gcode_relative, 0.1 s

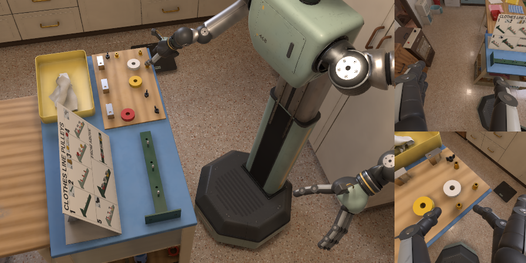R 271 -531 94, 33 -55 -77, -83 -56 5, 61, tips 0 -47 145, 23 103 129, 0 32 147, -23 103 129. L 391 474 467, 72 -15 -68, -27 -96 -7, 126, tips 0 76 145, 23 -74 147, 0 -74 147, -23 -74 147. Base. Camera 912 602 1431, -36 -43 -83, -82 56 7

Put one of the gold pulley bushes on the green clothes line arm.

T1 G91 G1 X-0.3 Y0.0 Z-4.8 A0.0 B0.0 C0.0 S48.6
T1 M100 (thumb) 0.0 2.3 0.1
